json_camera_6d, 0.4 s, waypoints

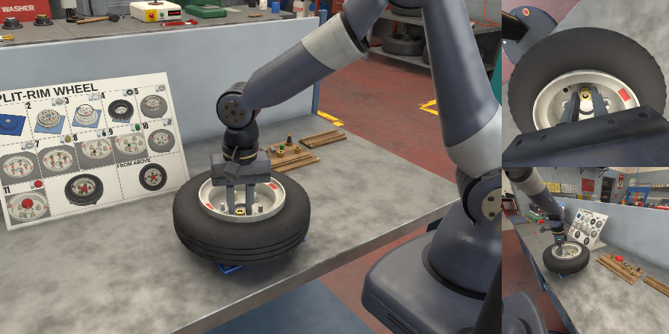R -22 87 854, -1 88 48, -99 7 -15, 23. Base. Camera 573, 2 -88 -48
{"arm": {"position": [-0.022, 0.087, 0.854], "rotation": [0.161, 0.475, -0.865, -0.987, 0.068, -0.147], "gripper": 0.023}, "base": [0.000, 0.000, 0.000]}

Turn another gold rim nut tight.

{"arm": {"position": [-0.022, 0.086, 0.854], "rotation": [0.551, 0.410, -0.727, -0.834, 0.251, -0.491], "gripper": 0.011}, "base": [0.000, 0.000, 0.000]}
